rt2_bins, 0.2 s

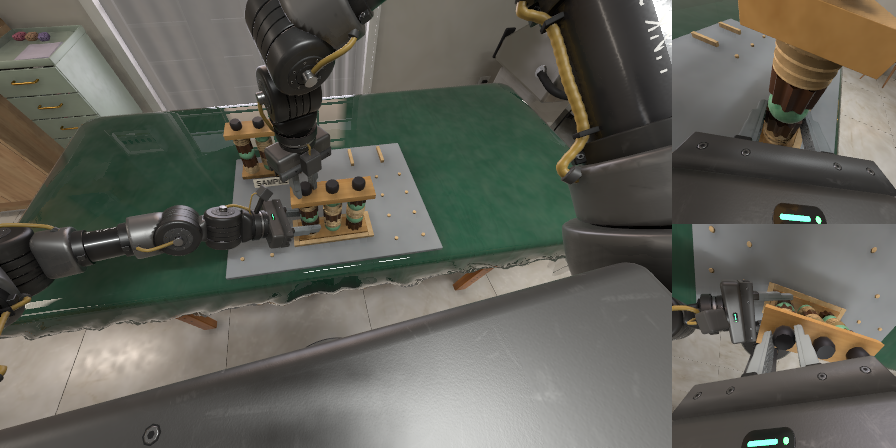R 471 -36 196, 0 0 -100, 45 -90 0, 29. L 471 -39 69, 15 -90 -41, -99 -17 0, 45. Camera 118 -16 597, 52 -13 -84, -24 -97 0

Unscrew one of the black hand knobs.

0 127 128 127 128 128 206 204 128 128 128 128 128 128 175
